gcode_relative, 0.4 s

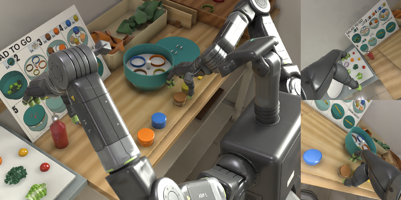R 404 -66 80, 0 0 -100, 99 -11 0, 69, tips 15 5 124, 24 88 126, 6 89 125, -10 40 66, -21 39 60. L 470 399 334, 0 0 -100, -100 0 0, 96, tips 15 12 123, 21 -106 124, 4 -106 125, -13 -107 122, -28 -104 102. Base. Camera -46 742 962, 41 -57 -71, -80 -60 2

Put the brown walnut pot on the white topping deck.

T1 G91 G1 X0.1 Y-0.6 Z-28.3 A0.2 B0.0 C0.0 S68.4
